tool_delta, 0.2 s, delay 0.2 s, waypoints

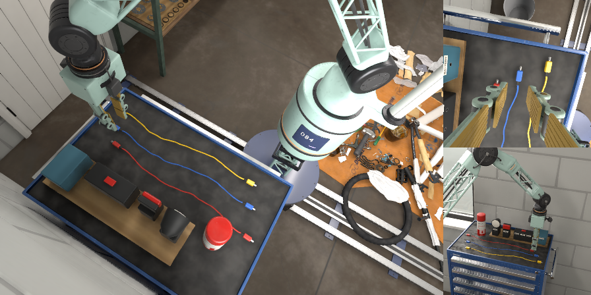R -235 775 448, 2 100 -1, 47 -1 88, 38. Camera 1825, 10 90 42, 99 -12 0

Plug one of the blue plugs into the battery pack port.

R506501505500503502500
